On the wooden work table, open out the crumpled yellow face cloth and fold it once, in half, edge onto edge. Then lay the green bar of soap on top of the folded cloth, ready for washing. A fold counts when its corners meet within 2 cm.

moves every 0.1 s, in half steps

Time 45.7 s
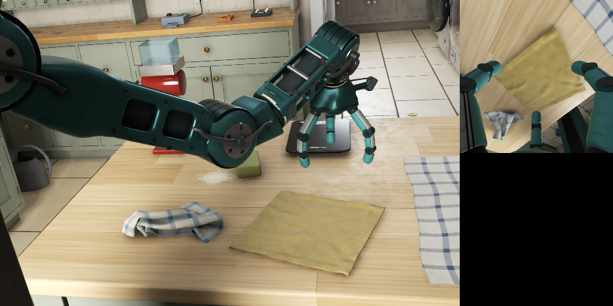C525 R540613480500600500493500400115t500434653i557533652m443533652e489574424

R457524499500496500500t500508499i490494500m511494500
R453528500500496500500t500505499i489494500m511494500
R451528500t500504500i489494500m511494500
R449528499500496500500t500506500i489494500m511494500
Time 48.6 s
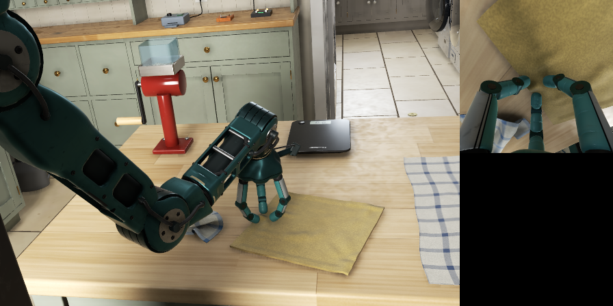C525 R503644480501600500502500400024t500480652i518510652m482510652e460601413

Rt500505500i496498500
Rt500505500i496498500m504498500
Rt500505500i496498500m504498500
Rt500505500i496498500m504498500
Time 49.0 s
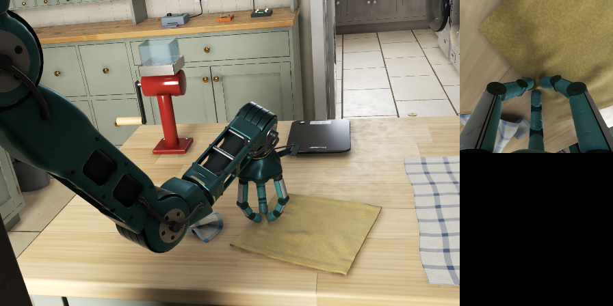C525 R503644480501600500502500400013t500487652i514508652m487508652e460601413

Rt500505500i496498500m504498500
Rt500505500i496498500m504498500
Rt500505500i496497500m504498500
Rt500506500i495497500m505497500
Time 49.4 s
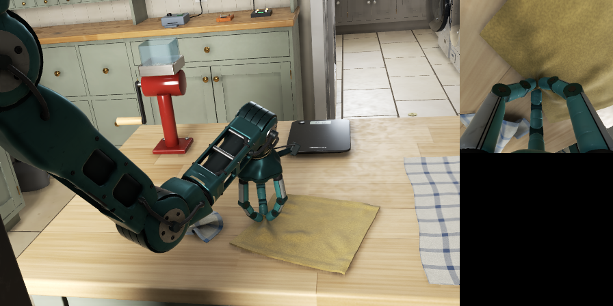C525 R503644480501600500502500400007t500490653i511506653m489506653e461601413

Rt500501499i494497499m506497499
Ri493496499m505497499
Rt500510495i490495494m510494494
Rt500522488i477487483m523487483
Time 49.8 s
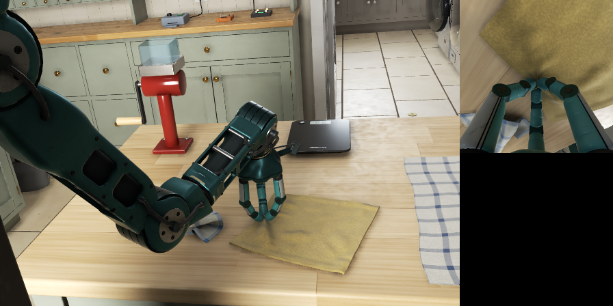C525 R503644480501600500502500400004t500490654i509505654m490506654e461601413

Rt500532480i466481470m534480470
R502498498503500503500t500534477i464479466m537478465
R507486494510500506500
R516470488514498509500
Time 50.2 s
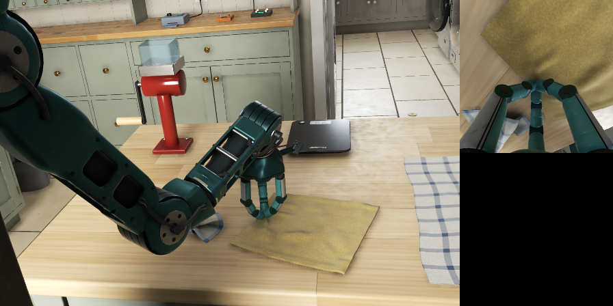C525 R504642479497600505502505400000t500493653i504502651m491505653e461601412

R525460484519498510500i469482469
R535458480521498512500
R542464477521498510500
R547470473518498508500
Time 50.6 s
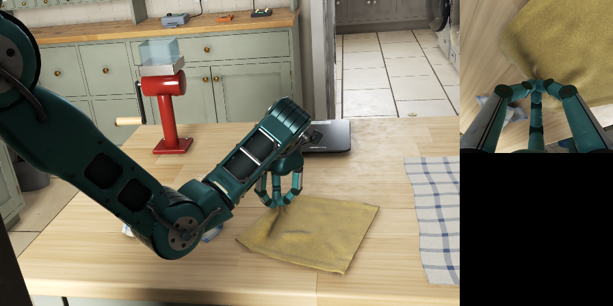C525 R511633475490597520503520402000t500493653i504503651m491505653e467600408

R549476473516498509500
R551482473514498509500
R553488470514498507500
R555494470513496505500
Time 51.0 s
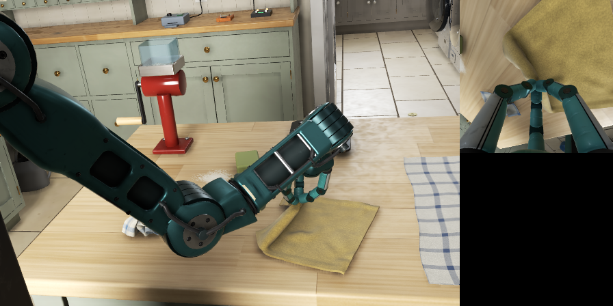C525 R523630469484594531503531405000t500493653i504503651m491505653e475597404

R555498470513496505500
R553502470513496505500
R553508470513496505500
R551516471516496507500
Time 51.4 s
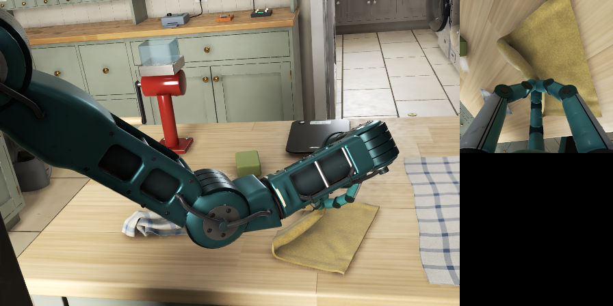C525 R534631462479589540504542409000t500493653i504503651m491505653e484592401

R549524473518494506500
R539528479518492506500
R526526486513494505500
R514522491511496504500
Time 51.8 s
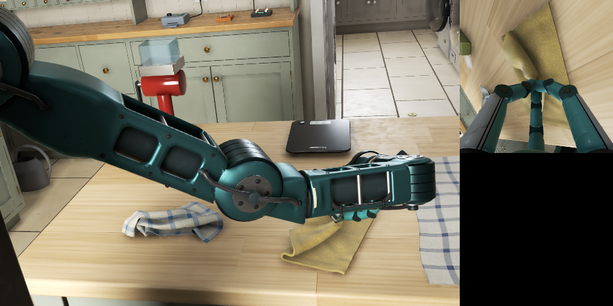C525 R542636458472583549506553415000t500493653i504503651m491505653e496581398

R505512495507498503500
hold
hold
hold
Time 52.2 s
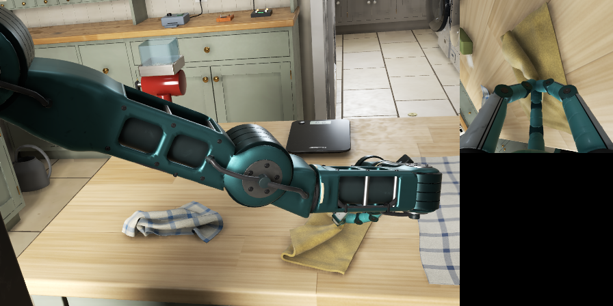C525 R542637458472581551506554416000t500493653i504503651m491505653e500575398

Rt500530478i469482470m536479467
R500496500t500510494i486492489m519489486
R498486500t500469505i527515506m479512504
R495474503t500437501i552530504m449529501
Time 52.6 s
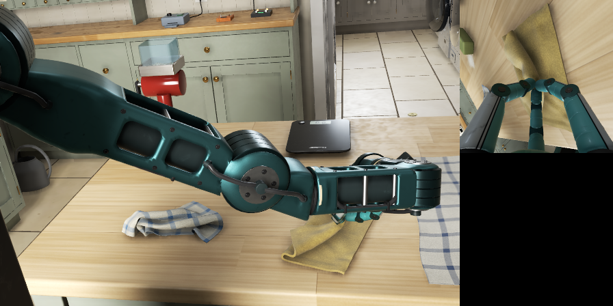C525 R542635458472582550506554416018t500480656i513507653m485509654e499577398

R489460506498500498500t500430498i563537500m446531500
R483452508495500497500t500457495i544526496m457525496
R478464511488502492500i521512495m481511495
R476480513483504485500
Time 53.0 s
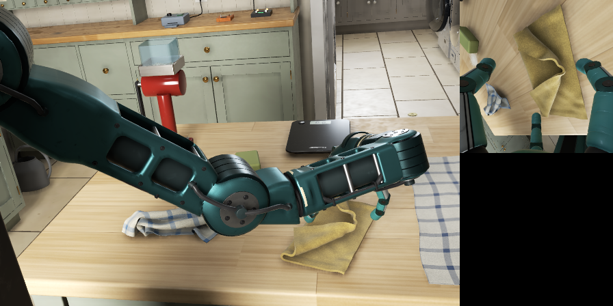C525 R538627460476586545508548413136t500423653i566538653m435538653e492586398

R477490515477506480500
R475496516473508479500
R473500516473508477500
R473502516473506477500
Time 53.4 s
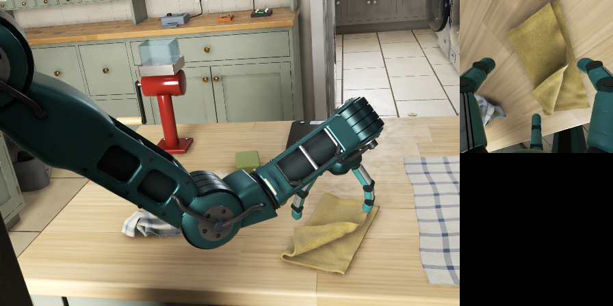C525 R533626463493596528509528404137t500423653i567538652m434538652e482593402

R473502516473506477500
R475502516473508477500
R475502516473508477500
R473502516473508477500
